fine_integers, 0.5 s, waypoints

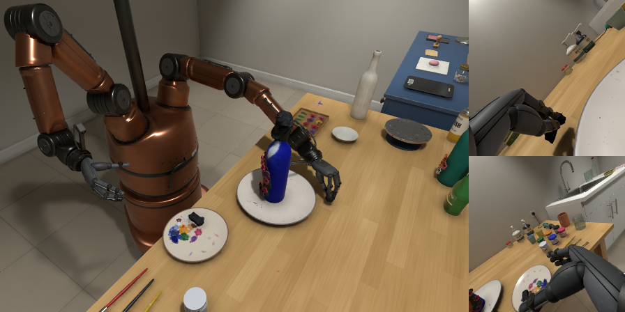R 332 -389 190, 71 64 -30, 61 -77 -18, 81, tips 13 -10 103, 18 89 104, 3 89 105, -11 90 102. L 797 25 43, 48 -27 -83, -79 29 -55, 1, tips 12 -29 106, 18 -42 106, 3 -42 107, -10 -39 102. Camera 895 -713 739, -42 66 -63, 84 55 1
33212,-38923,19001,-21008,-5766,-14319,8060,1253,-1025,10332,1775,8897,10428,330,8946,10526,-1055,8988,10218,79687,2489,4258,-15620,23049,-7479,103,1235,-2863,10584,1801,-4218,10554,295,-4233,10667,-1038,-3866,10217

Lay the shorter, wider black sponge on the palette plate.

33202,-38922,19001,-21010,-5766,-14321,8060,1252,-1025,10333,1776,8897,10428,329,8946,10527,-1056,8988,10219,79202,2773,6285,-15621,23064,-7465,0,1529,-5624,9494,1607,-2758,9933,386,-3714,10308,-1030,-3915,10198
